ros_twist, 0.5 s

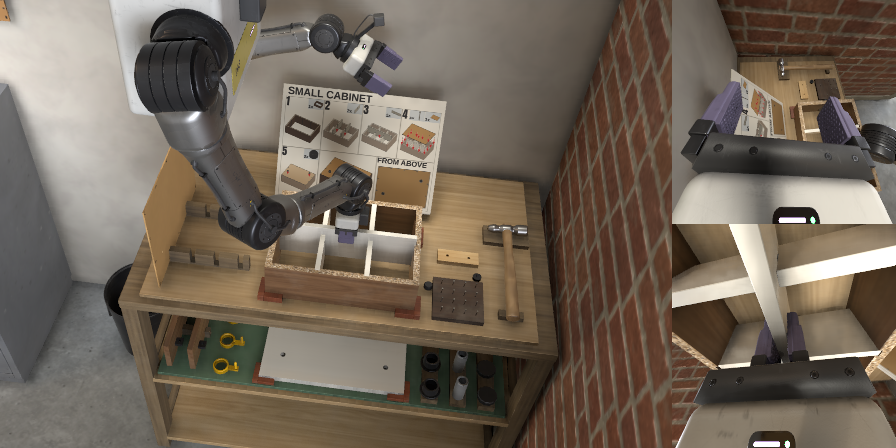R 299 89 121, 0 0 -100, -1 100 0, 12. L 352 324 434, 89 -13 -44, -18 -98 -6, 94. Base. Camera 353 -1102 1416, -5 69 -73, 99 12 5

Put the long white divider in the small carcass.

right_twist: {linear: {x: 0.001, y: 0.000, z: -0.020}, angular: {x: 0.00, y: 0.00, z: 0.00}}
right_gripper: {position: 0.006}
left_twist: {linear: {x: 0.000, y: 0.000, z: 0.000}, angular: {x: 0.00, y: 0.00, z: 0.00}}
left_gripper: {position: 0.094}
cmd_vel: {linear: {x: 0.000, y: 0.000}, angular: {z: 0.000}}
